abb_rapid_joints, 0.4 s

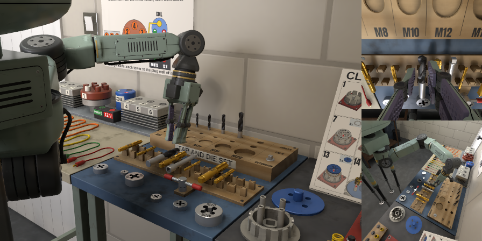R joints -56 108 87 92 63 104 -38, 693 79 75, -25 0 -97, 1 -100 0, 22. Torso joints 619. Base. Camera -40 -521 416, 75 59 -30, 62 -78 1
MoveAbsJ [-56.3,107.8,87.2,91.9,63.2,103.6,-37.8], vmax, fine, tool0;
g_MoveTo 22.0;
Set_torso [618.9];
Set_base [0.0,0.0,0.0];

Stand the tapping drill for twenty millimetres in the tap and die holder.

MoveAbsJ [-53.1,106.7,89.8,87.1,61.0,107.9,-36.6], vmax, fine, tool0;
